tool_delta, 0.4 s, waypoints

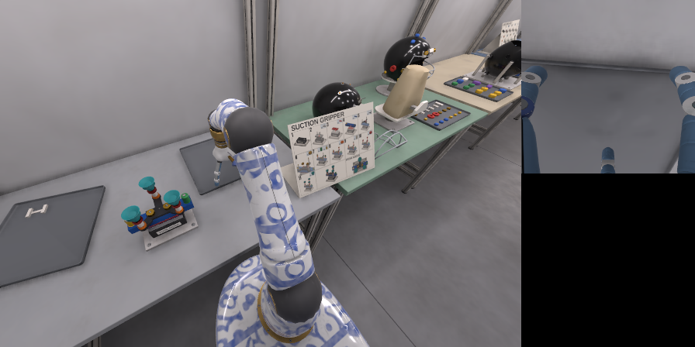R -146 611 592, -1 100 2, -100 -1 -8, 142, tips 0 -82 147, 71 41 146, -71 41 147. Base. Head -30 47. Camera 657, 0 73 68, 100 0 0

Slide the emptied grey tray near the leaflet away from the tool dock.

R484596495502501468500t500500500i500500500m501500500 B500500500
